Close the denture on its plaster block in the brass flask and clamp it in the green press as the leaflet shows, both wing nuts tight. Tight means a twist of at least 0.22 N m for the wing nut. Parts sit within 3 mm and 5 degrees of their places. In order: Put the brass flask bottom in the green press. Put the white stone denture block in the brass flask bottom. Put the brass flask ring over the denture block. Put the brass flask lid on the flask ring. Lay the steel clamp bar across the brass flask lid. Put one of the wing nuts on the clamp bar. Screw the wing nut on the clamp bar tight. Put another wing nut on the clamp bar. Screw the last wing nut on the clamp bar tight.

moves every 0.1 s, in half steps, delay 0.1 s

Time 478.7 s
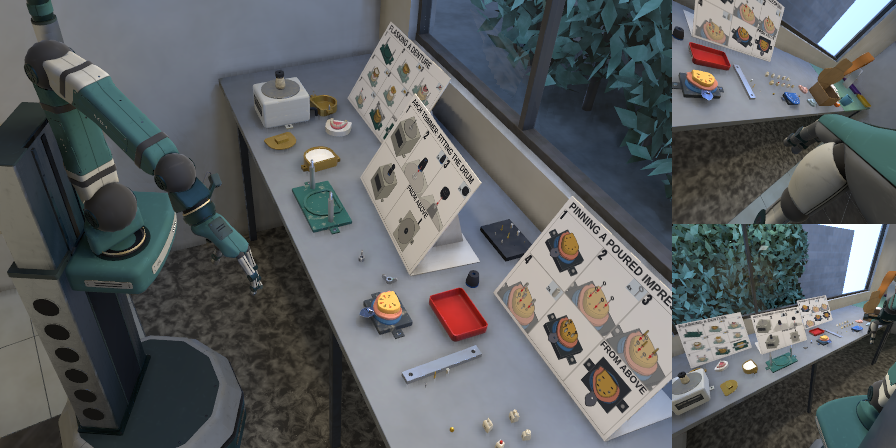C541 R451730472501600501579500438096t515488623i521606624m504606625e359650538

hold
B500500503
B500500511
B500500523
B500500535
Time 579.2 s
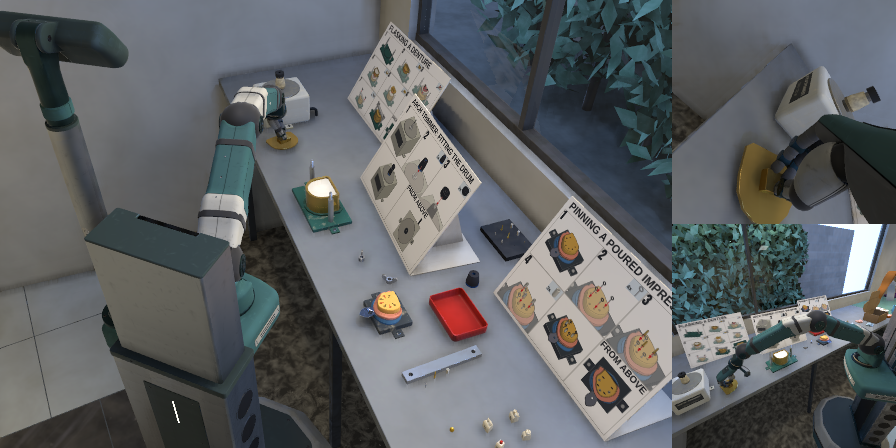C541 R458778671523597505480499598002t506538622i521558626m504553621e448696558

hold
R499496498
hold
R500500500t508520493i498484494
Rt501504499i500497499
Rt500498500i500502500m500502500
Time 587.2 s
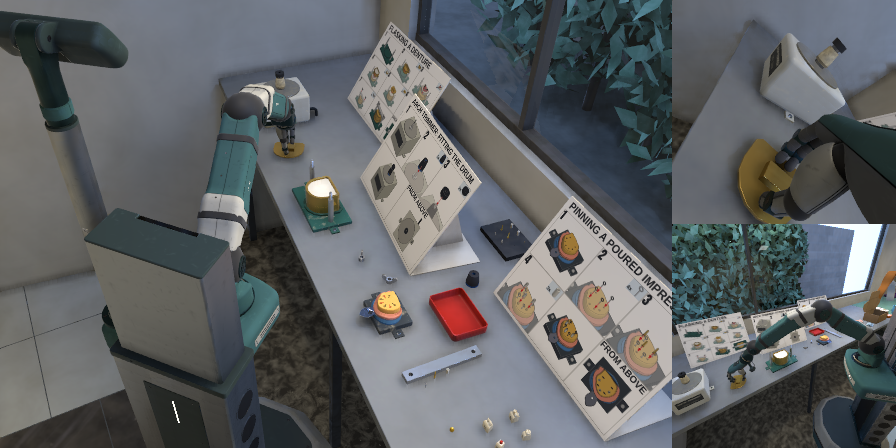C541 R464779659504600503510497600038t515521625i522573625m504573625e451686552

hold
Rt500507499i500496500m500495500
Rt500506499i500496500m500495500
Rt500506499i500496500m500496500
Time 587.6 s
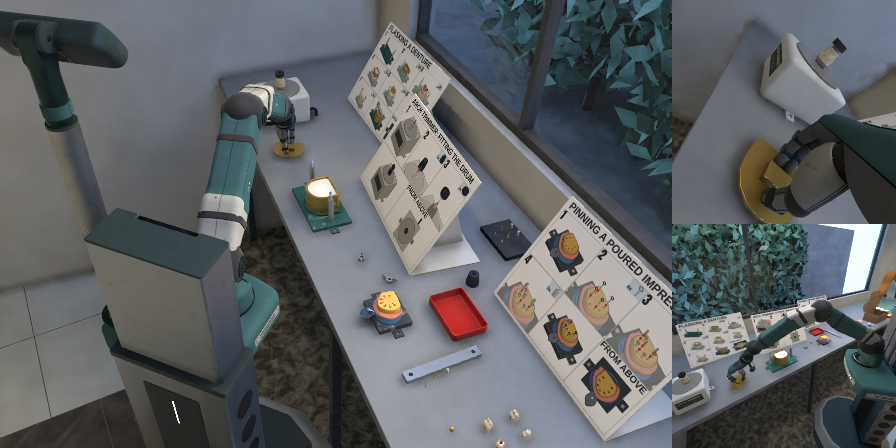C541 R464779659504600502510497600028t515526624i522569625m504569625e451686552

Rt500504500i500496500m500495500
Rt500503500i500496500m500501500
Rt500503500i500501500m500501500
Rt501505499i499496499m500497499
Rt502518494i499488496m500492497
Rt503528489i499480493m500488496
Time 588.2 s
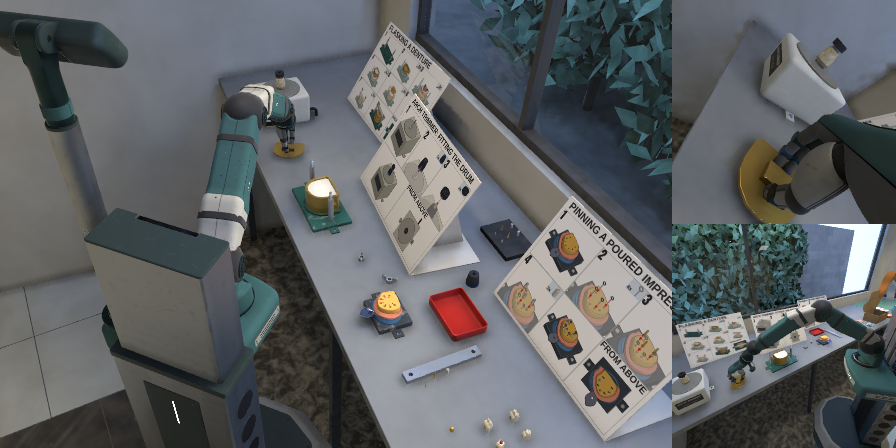C541 R464779659504600503510497599021t515530624i521566625m504567625e451686552

Rt503530487i499479492m500488496
Ri499479492
hold
Rm501488495
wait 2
R500498500
R500492500
R500488500
R500484500
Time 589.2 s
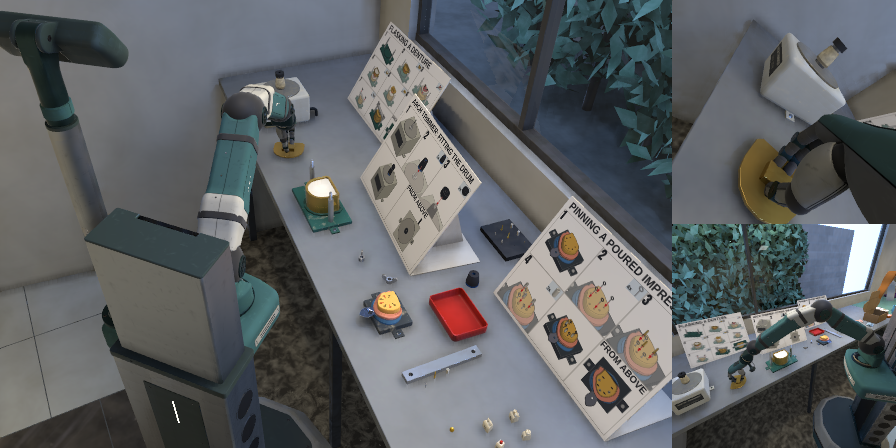C541 R464779659504600502510497600018t515532624i521564625m504565625e451686552

R500482500
R500482500
R500480500
R500480500
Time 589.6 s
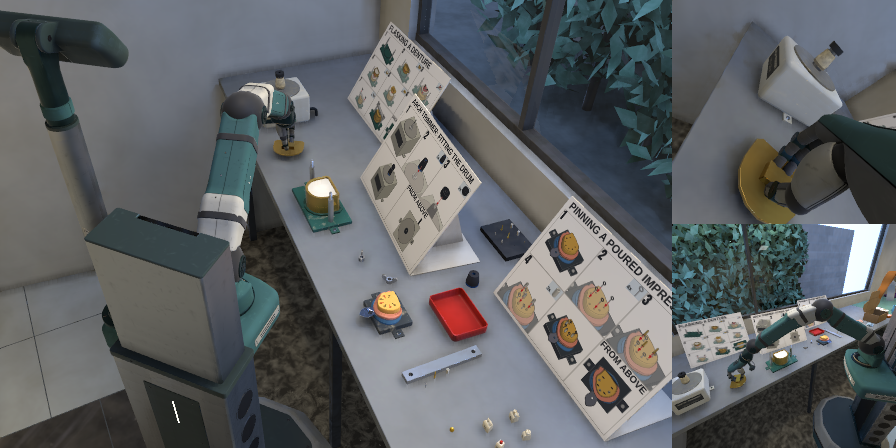C541 R464777659504600502510497600018t515532624i522564625m504565625e451685551

R500482500
R499484498
R501488497
hold
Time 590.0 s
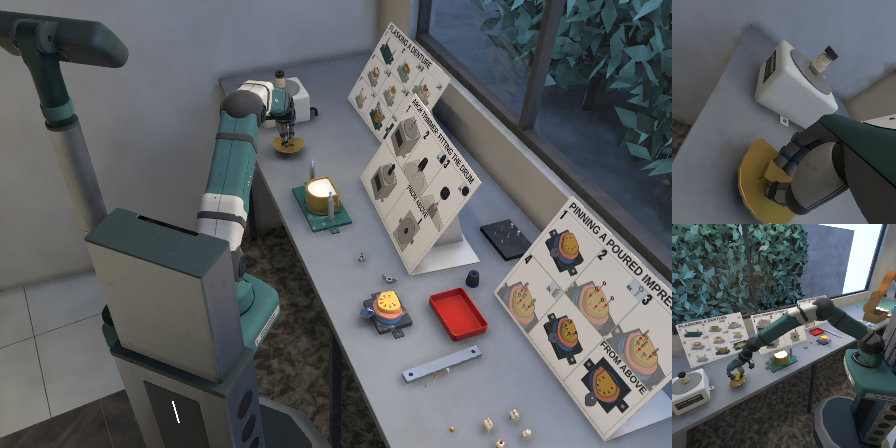C541 R463774659504600503510497600018t515532624i522564625m504565625e451684550

hold
R500496500
R500494500
R501482497
R502466495
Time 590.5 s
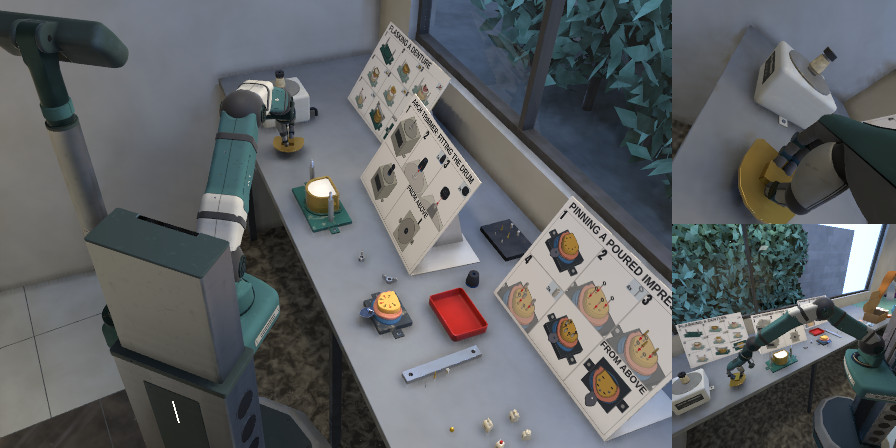C541 R464774659504600503510497599018t515532624i522564625m504565625e451684550

R505444485
R509426478500502500500
R514420465500504500500
R520426452500504500500
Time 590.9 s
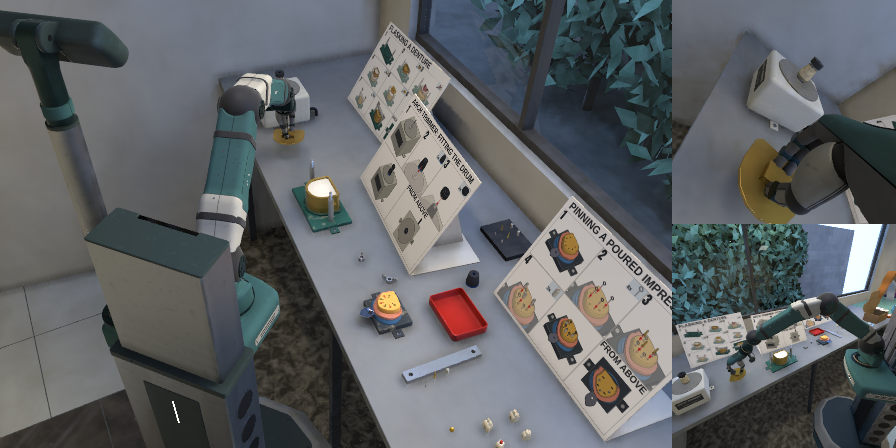C541 R465763657504600503510497599018t515532624i522564625m504565625e450678546

R525436441500506500500
R529446436498508501500
R532454432498508501500
R535462429500508500500
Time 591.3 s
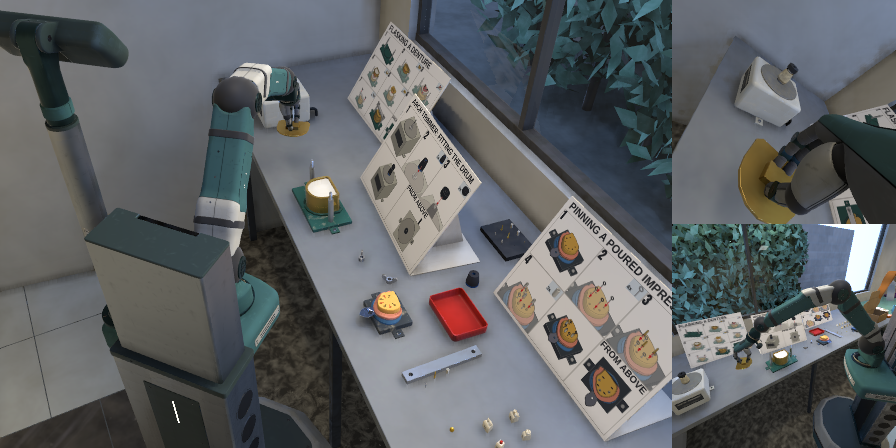C541 R470750645504600502515497599018t515532624i522564625m504565625e451667534

R536470425500508500500
R537480422498510501500
R539488421498510501500
R541492421499510498500
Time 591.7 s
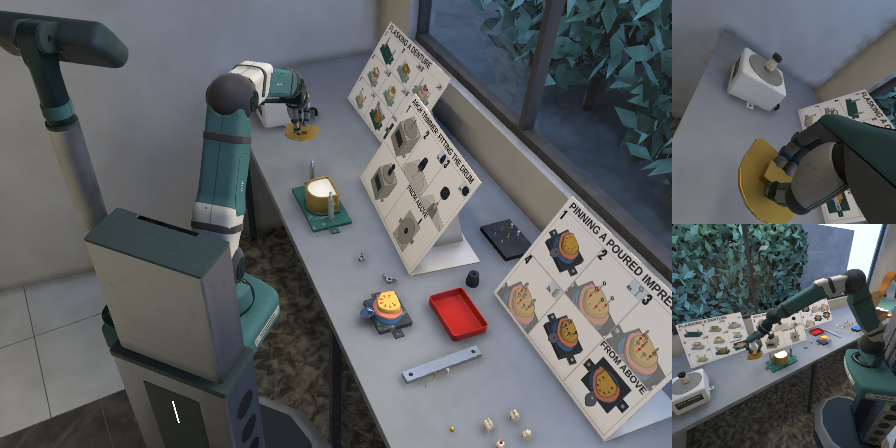C541 R477744629504600502522497598018t515532624i522564625m504565625e451658520

R540494419499512498500
R540494419498512501500
R540494419498514501500
R540494419500514500500
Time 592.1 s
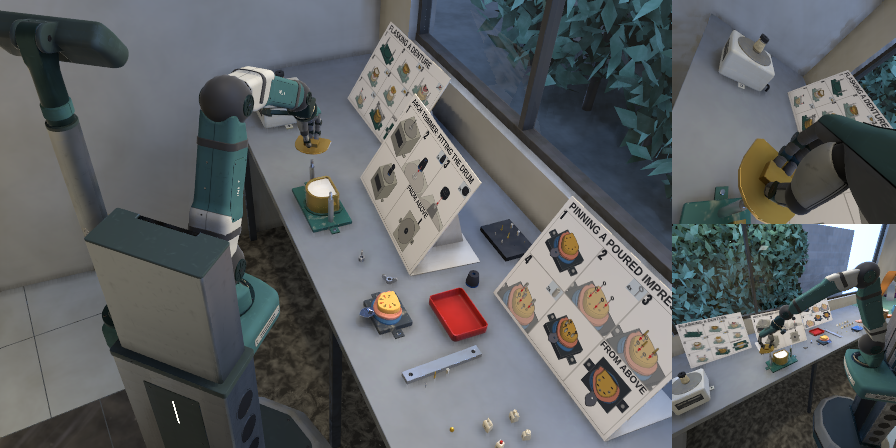C541 R485744612505600502530497595018t515532624i522564625m504565625e450653508

R538494419500514500500
R538494419498514501500
R538496419498516501500
R540496419498516501500
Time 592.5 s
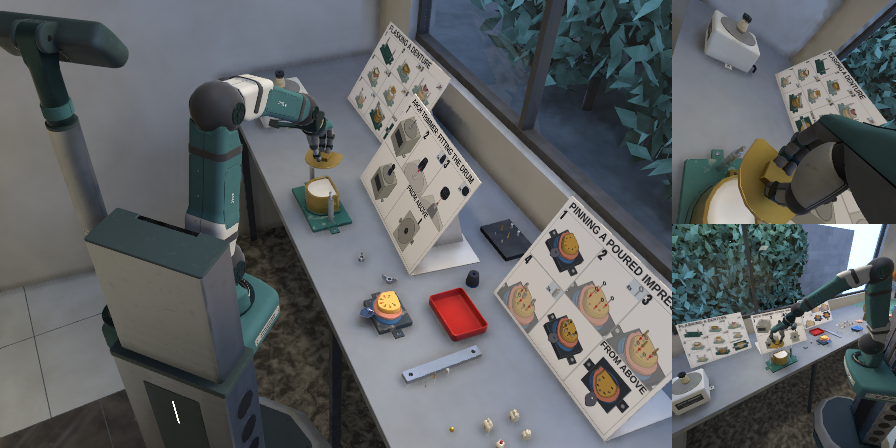C541 R493743595505600501540497592018t515532624i522564625m504565625e448650496

R540496419499516498500
R539496421499518498500
R540496419498520501500
R542494418498520501500
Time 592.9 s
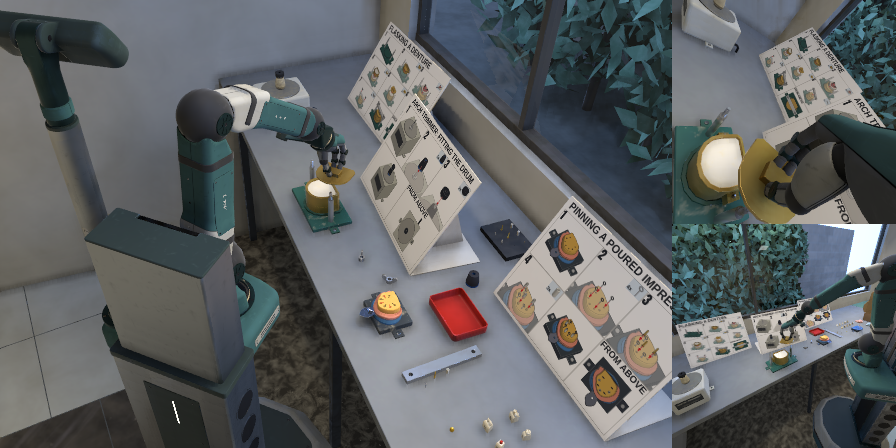C541 R500743578505600501552497586018t515532624i522564625m504565625e444648486

R545494417499520498500
R546494418499522498500
R546496418498522501500
R546498418498524501500
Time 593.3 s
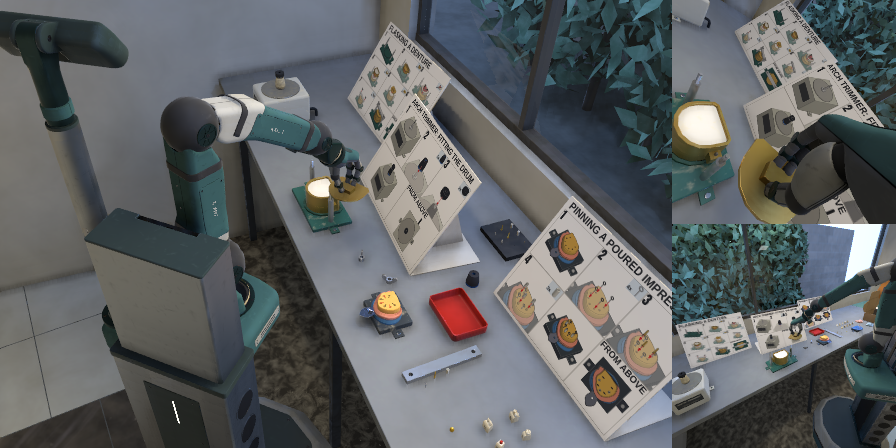C541 R509743561505600500564497576018t515532624i522564625m504565625e438648479

R548498418499524498500
R549498420499524498500
R549496421498524501500
R549496421498524501500
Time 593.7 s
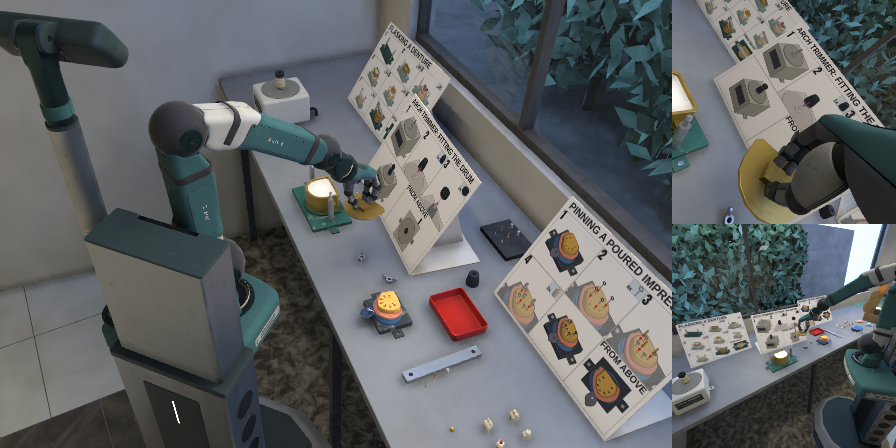C541 R518743544505600499577497564018t515532624i522564625m504565625e434649477

R549496421499524498500
R548496424499524498500
R538496441498518501500
R526496460498512501500
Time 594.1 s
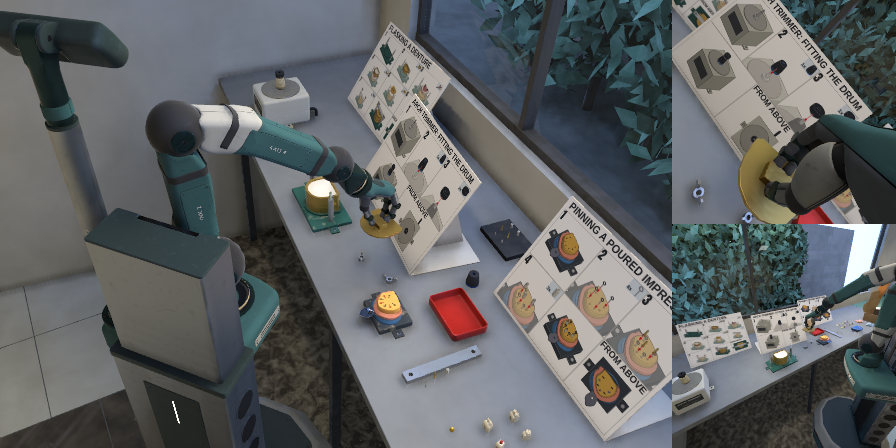C541 R528743529504600498587497548018t515532624i522564625m504565625e433649478

R513496478
R505496490499502498500
R502496495
hold
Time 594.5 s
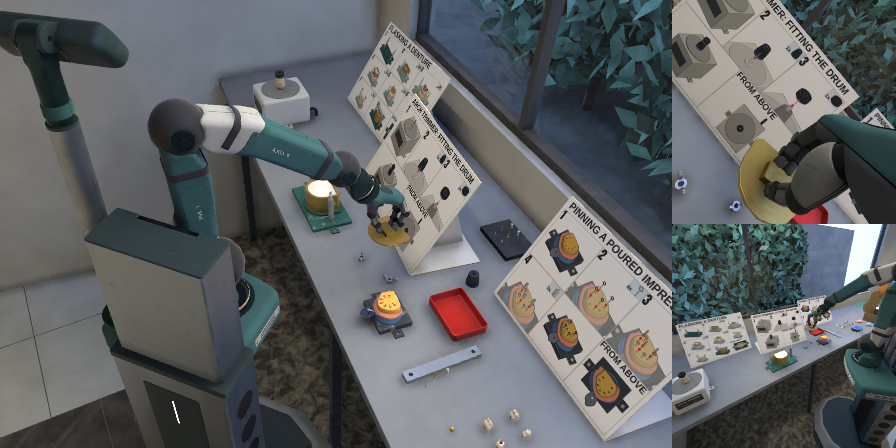C541 R531743524504600498590497544018t515532624i522564625m504565625e434649479

hold
hold
R501496497 B500500501
B500500503
R502496495500502500500 B500500506
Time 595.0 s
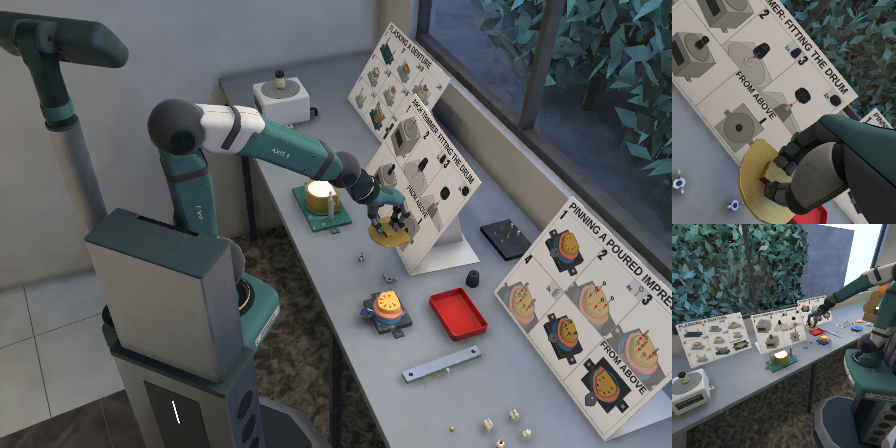C541 R531743523504600497590497544018t515532624i522564625m504565625e434649479

R503496492 B500500510
R505496492500502500500 B500500514
R507496489500504500500 B500500516
R507494485500504500500 B500500518
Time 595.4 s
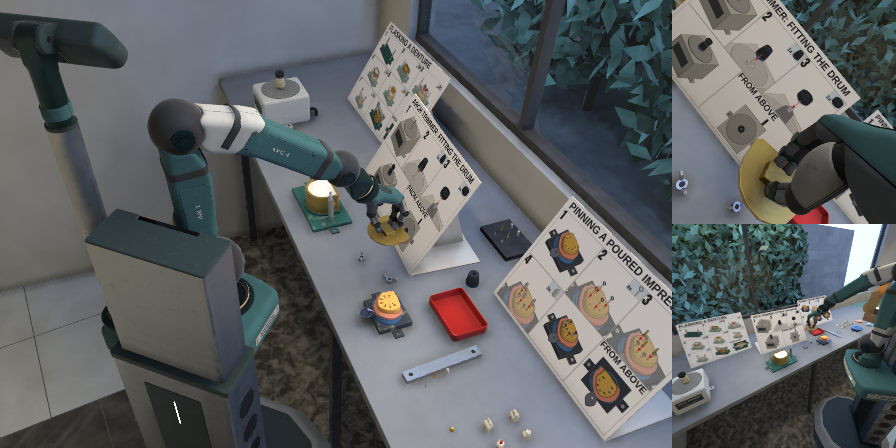C541 R531743525504600497589498545018t515532624i522564625m504565625e434648479

R509494479499506498500 B500500520
R512496476499506498500 B500500521
R514496475500508500500 B500500522
R516496475500508500500 B500500522
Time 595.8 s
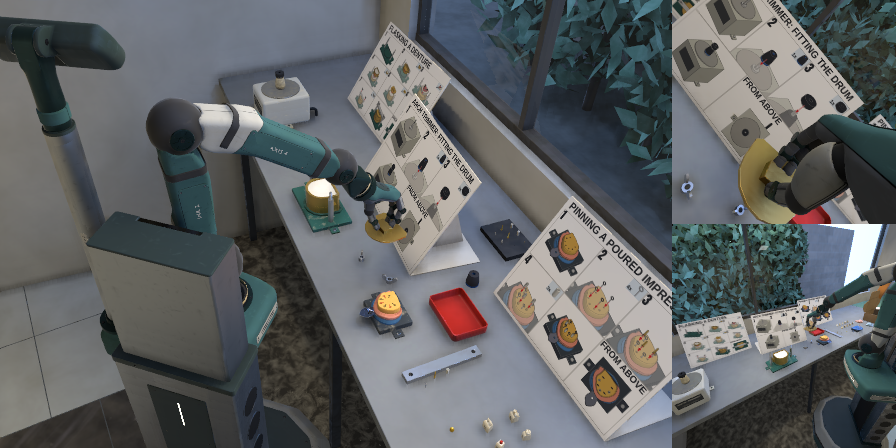C541 R529743527505600497588497547018t515532624i522564625m504565625e433648479

R517496472499508498500 B500500522
R517496470499508498500 B500500521
R517496470500508500500 B500500520
R515496471498508501500 B500500518
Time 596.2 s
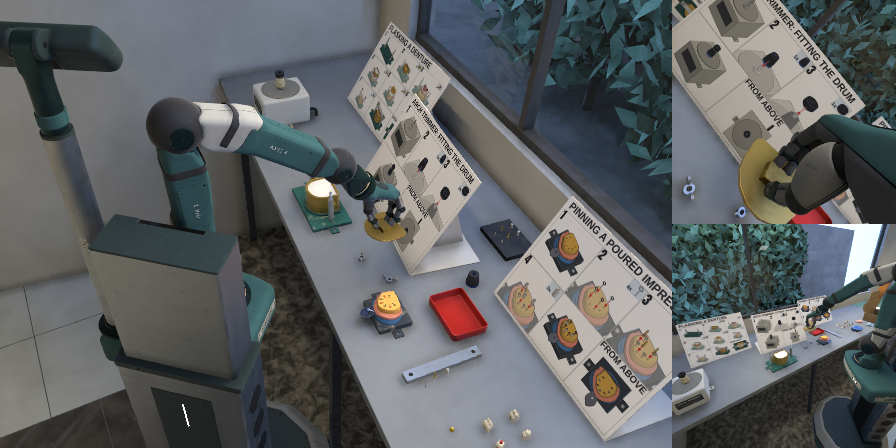C541 R529743528505600498588497547018t515532624i522564625m504565625e433648480

R515496473500508500500 B500500515
R514496475500508500500 B500500513
R513496478500506500500 B500500510
R510496481499504498500 B500500507
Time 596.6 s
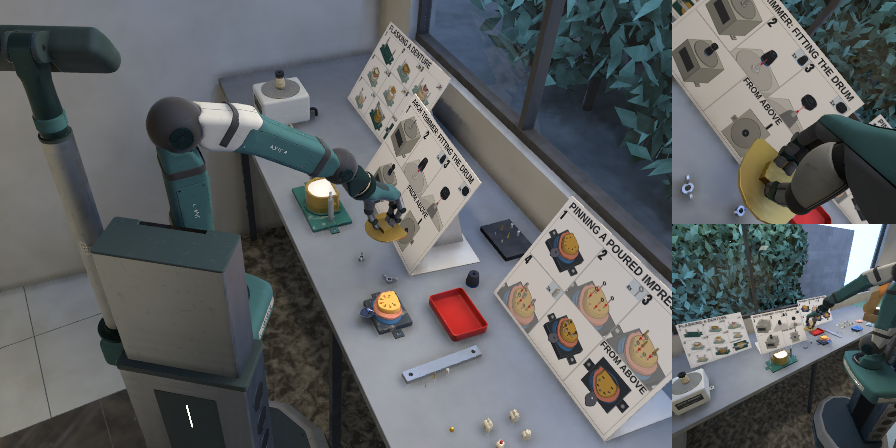C541 R529743527504600497589497546018t515532624i522564625m504565625e433648481

R509496484499504498500
R506496487
R505496490500502500500
R503496492500502500500
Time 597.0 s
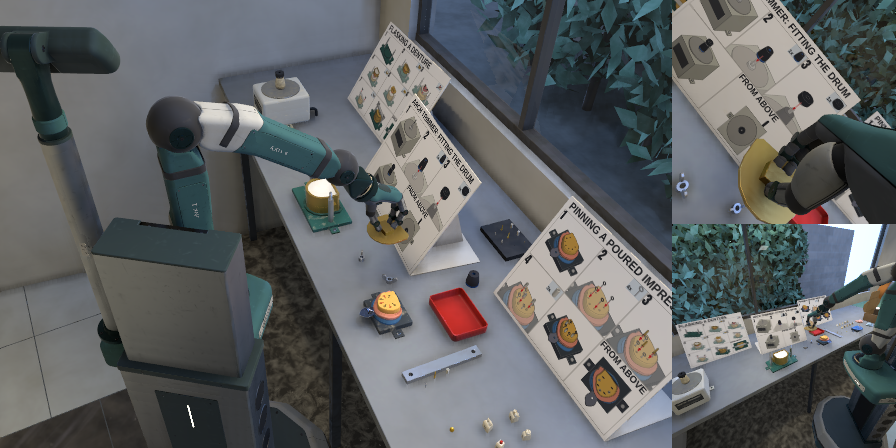C541 R531743525505600497590497544018t515532624i522564625m504565625e433648481

hold
hold
hold
B500500503
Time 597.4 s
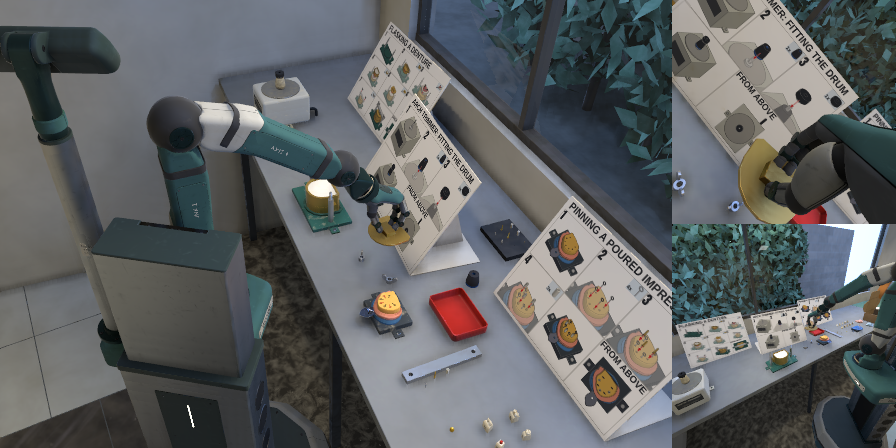C541 R531743524505600497590497543018t515532624i522564625m504565625e433648481

B500500512
B500500524
R498496501 B500500536
B500500547
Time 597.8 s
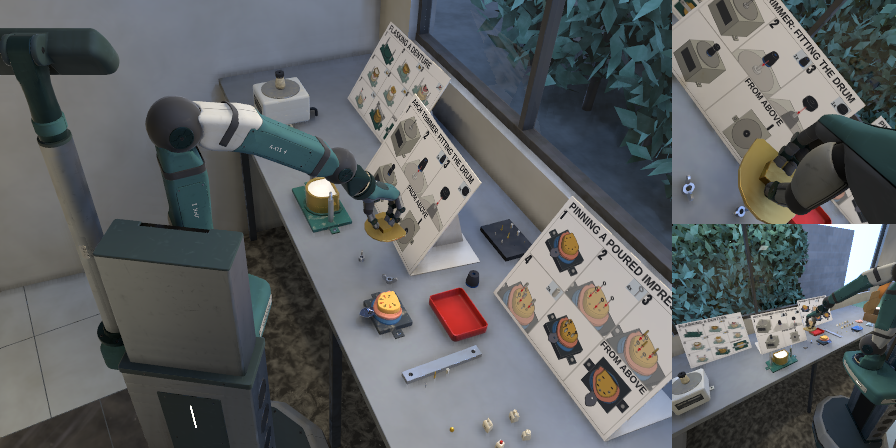C541 R528743529505600497588497548018t515532624i522564625m504565625e433648481

R498496501 B500500556
B500500564
B500500569
R500496500 B500500574
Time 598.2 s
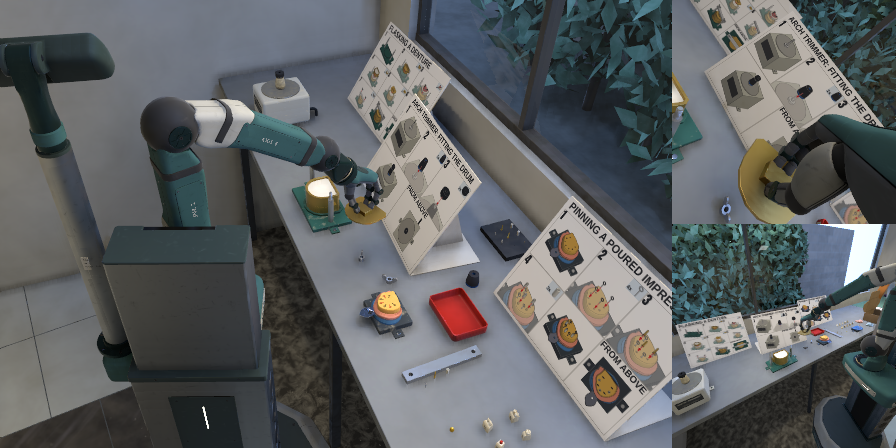C541 R516743544505600498578497563018t515532624i522564625m504565625e430648480

B500500576
B500500577
B500500576
B500500573
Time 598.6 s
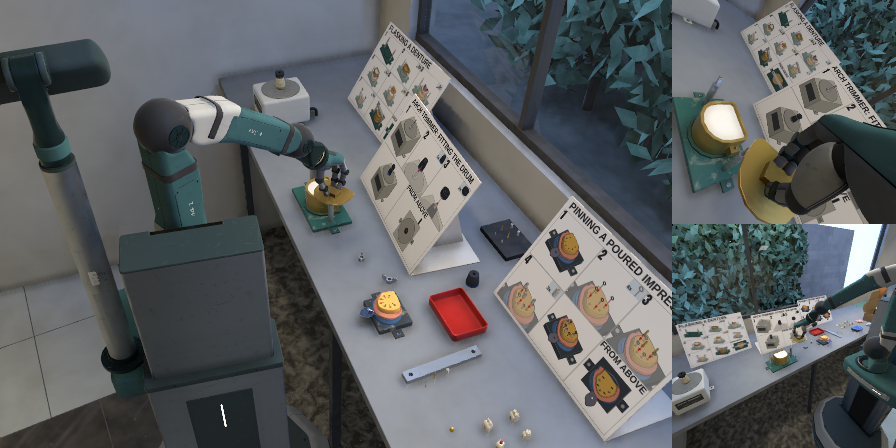C541 R496743561505600499561497579018t515532624i522564625m504565625e428648479

B500500567
B500500560
B500500552
B500500542
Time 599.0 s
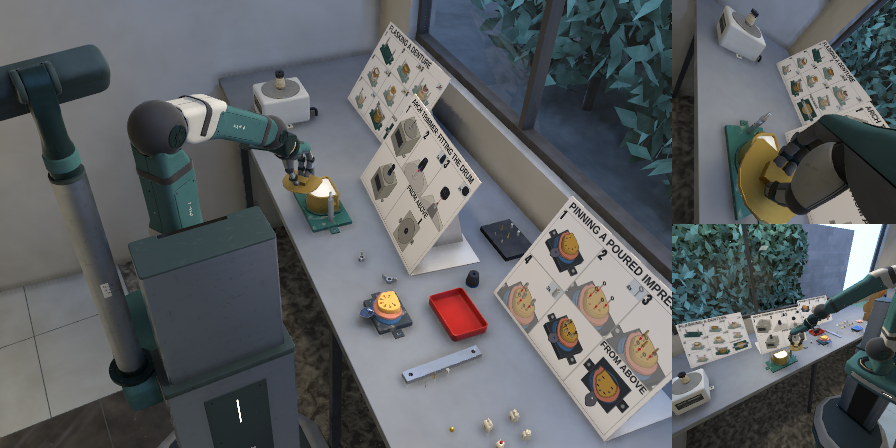C541 R476743571506600500545497589018t515532624i522564625m504565625e426648477

B500500531
B500500519
R502496499
B505500499
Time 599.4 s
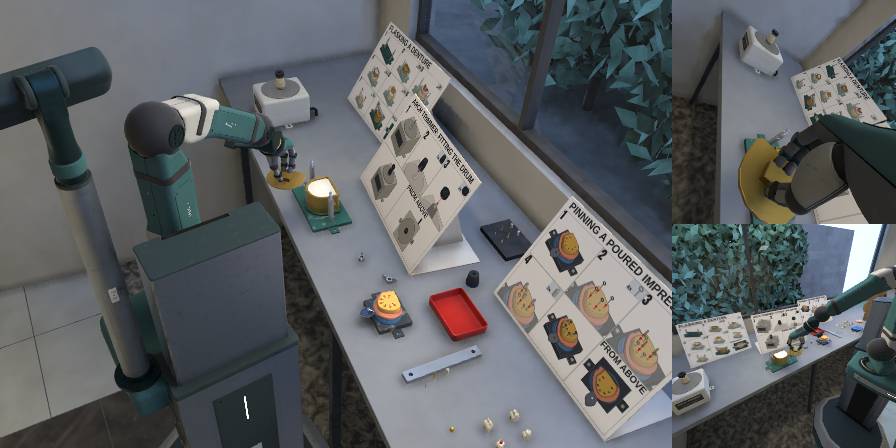C541 R468743574506600501537497593018t515532624i522564625m504565625e425648476

Rt504530487 B515500495
B525500492
B535500489
B543499487
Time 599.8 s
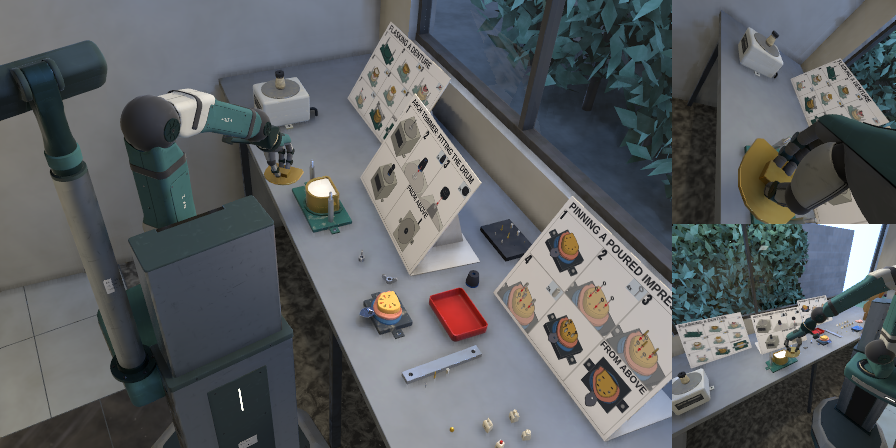C541 R465743580506600501539497592018t515532624i522564625m504565625e422648481

B551499485
B557499484
B562499483
B566499481
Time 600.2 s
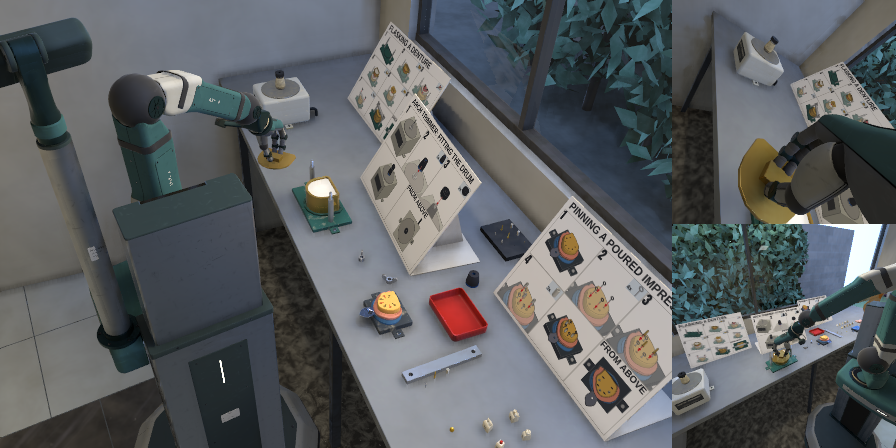C541 R459743599506600501543497590018t515532624i522564625m504565625e411648501

B568499481
B567499480
B565499481
B562499482
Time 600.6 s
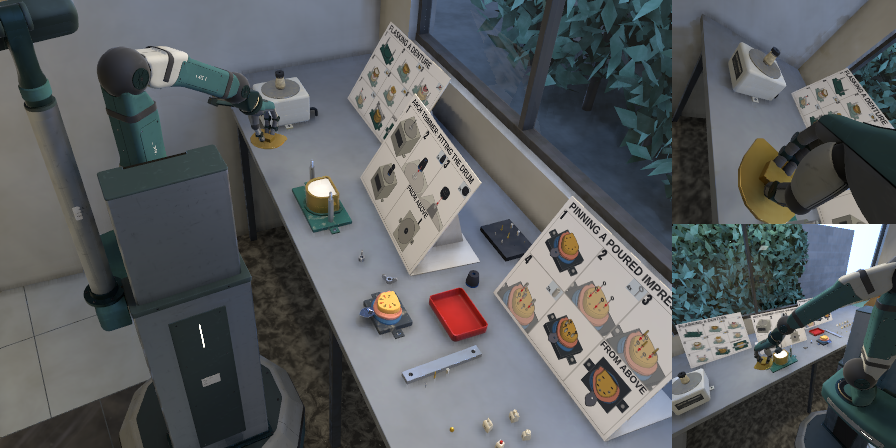C541 R452743622506600500548497588018t515532624i522564625m504565625e398648527

B557499483
B551499485
B544499488
B535499491
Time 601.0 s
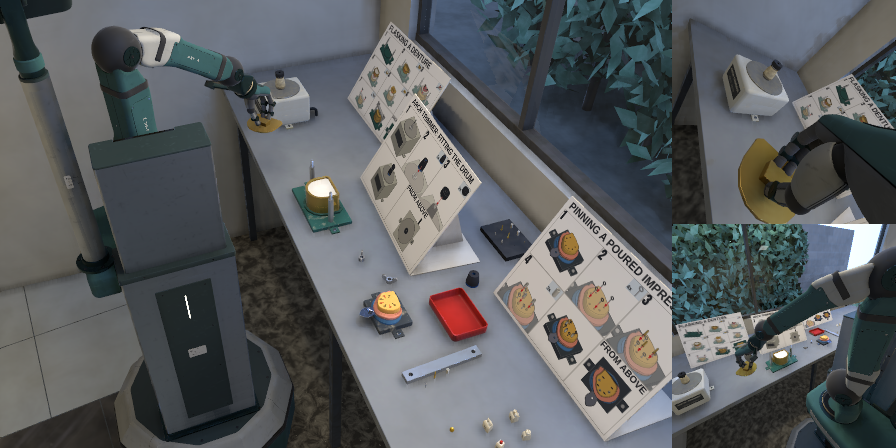C541 R447743642506600500553497585018t515532624i522564625m504565625e389648551

B525500493
B515500497
hold
hold
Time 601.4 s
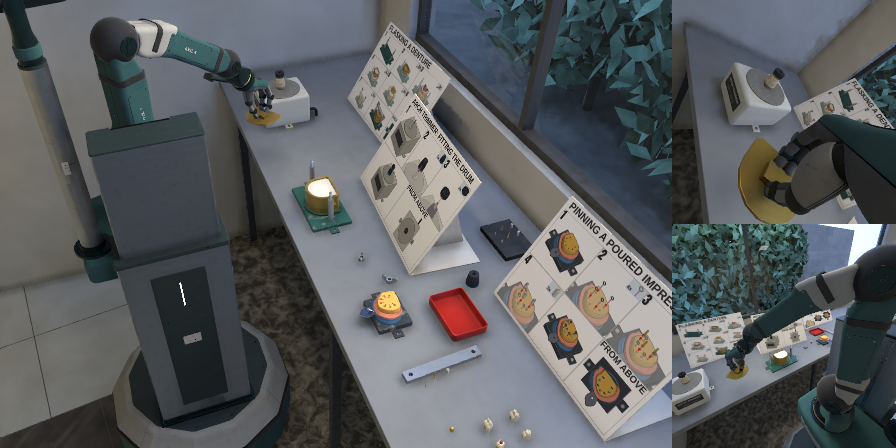C541 R445743650506600500554497584018t515532624i522564625m504565625e385648562

hold
hold
hold
hold
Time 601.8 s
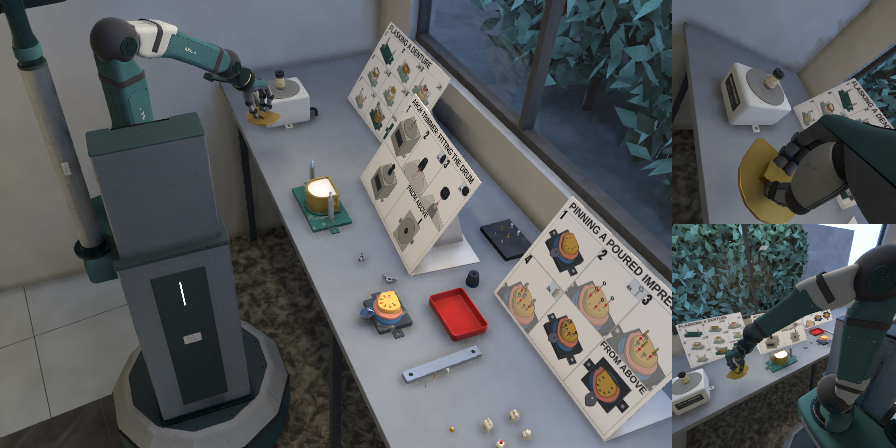C541 R445743650506600500554497584018t515532624i522564625m504565625e385648562

R509496495500502500500
R518494487500506500500
R533496475500510500500
R546496463499514498500
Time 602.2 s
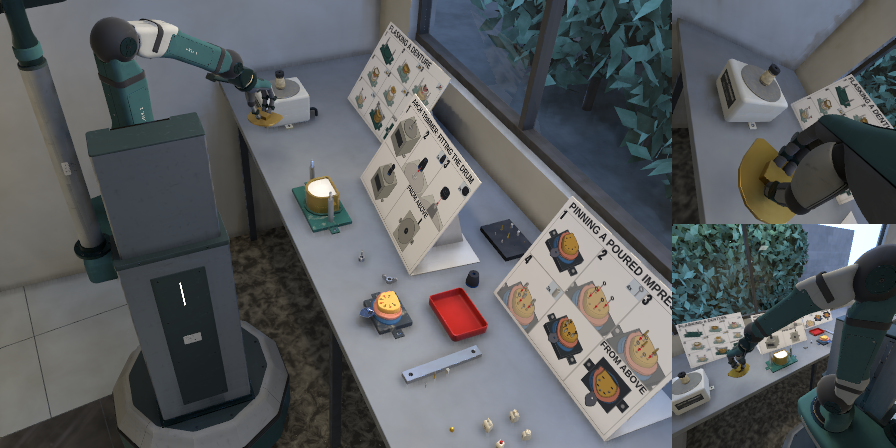C541 R448743648506600500557497582018t515532624i522564625m504565625e385648562

R550498458499516498500
R551496453499518498500
R552498451499518498500
R552498451499518498500
